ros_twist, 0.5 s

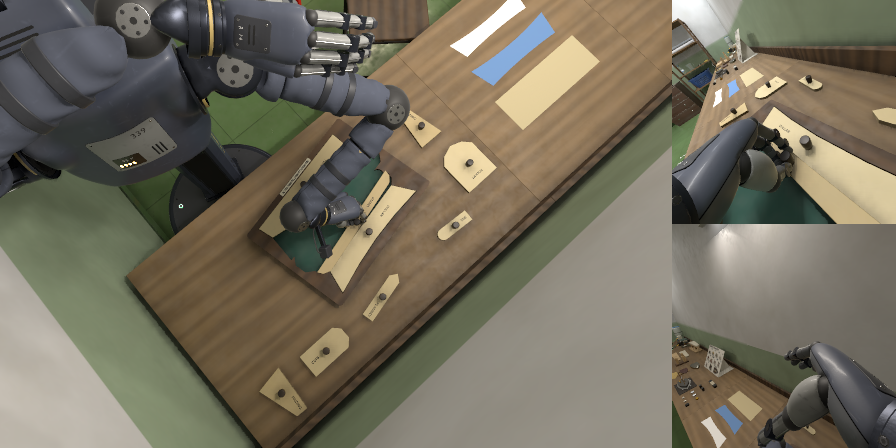R 210 352 699, -25 73 -64, 79 54 30, 96, tips 15 -12 123, 21 106 124, 4 106 125, -13 107 122, -28 104 102. L 367 346 49, 20 15 -97, 8 -99 -13, 0, tips 13 -43 122, 23 -67 127, 4 -48 123, -12 -51 122, -28 -52 110. Camera 524 212 1181, -15 8 -99, 43 91 1

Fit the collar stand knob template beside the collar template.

right_twist: {linear: {x: 0.000, y: 0.000, z: 0.000}, angular: {x: 0.00, y: 0.00, z: 0.00}}
right_gripper: {position: 0.096}
right_thumb: {thumb_x: 0.000, thumb_y: 0.000, thumb_z: 0.000}
right_index: {index_x: 0.000, index_y: 0.000, index_z: 0.000}
right_middle: {middle_x: 0.000, middle_y: 0.000, middle_z: 0.000}
right_ring: {ring_x: 0.000, ring_y: 0.000, ring_z: 0.000}
right_little: {little_x: 0.000, little_y: 0.000, little_z: 0.000}
left_twist: {linear: {x: -0.005, y: 0.001, z: 0.000}, angular: {x: 0.00, y: 0.00, z: 0.00}}
left_gripper: {position: 0.001}
left_thumb: {thumb_x: -0.001, thumb_y: 0.047, thumb_z: 0.022}
left_index: {index_x: 0.007, index_y: -0.054, index_z: 0.018}
left_middle: {middle_x: -0.001, middle_y: -0.008, middle_z: 0.002}
left_ring: {ring_x: 0.000, ring_y: -0.004, ring_z: 0.000}
left_little: {little_x: 0.000, little_y: -0.003, little_z: 0.000}
